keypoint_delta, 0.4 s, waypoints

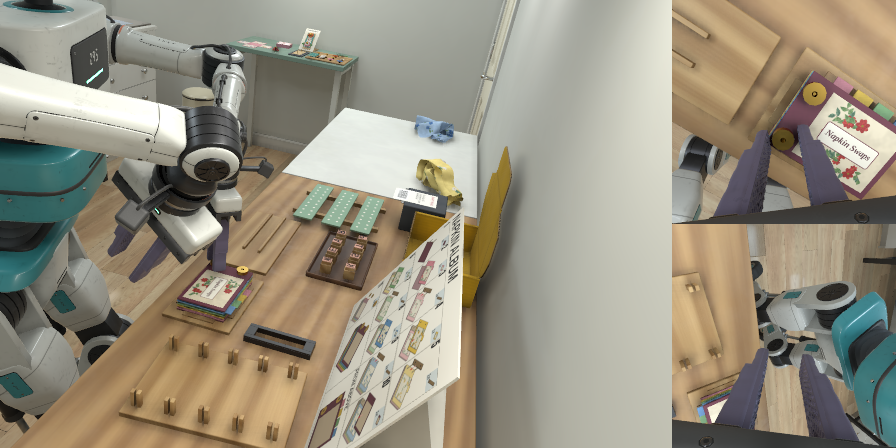R -222 405 582, -46 82 33, -73 -57 38, 34. L -155 568 853, 0 100 0, 46 0 -89, 30. Base. Camera 620, 7 47 88, 99 -14 0

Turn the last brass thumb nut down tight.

R500500500 L500501500509500535490500466 B500500500
